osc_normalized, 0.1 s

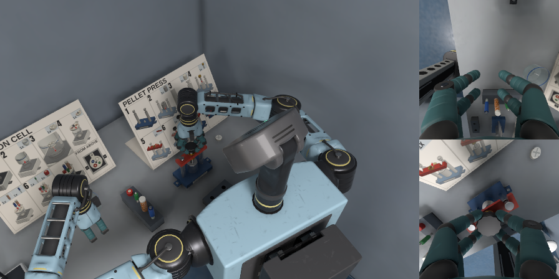R 504 -21 159, 0 0 -100, -28 -96 0, 20, tips 19 -18 129, 19 18 130, -19 18 130, -19 -18 130. L 331 380 202, 0 0 -100, 97 26 0, 30, tips 19 23 131, 19 -23 131, -19 -23 131, -19 23 131. Base. Camera -253 312 1165, 57 -31 -76, -48 -88 0

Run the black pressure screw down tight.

[-0.008, -0.001, -0.001, 0.000, 0.000, 0.000, 0.92, 0.005, -0.050, 0.026, 0.000, 0.069, 0.075, 0.000, 0.069, 0.075, 0.000, -0.068, 0.081, 0.000, 0.000, 0.000, 0.000, 0.000, 0.000, 0.46, 0.000, 0.000, 0.000, 0.000, 0.000, 0.000, 0.000, 0.000, 0.000, 0.000, 0.000, 0.000, 0.000, 0.000, 0.000]
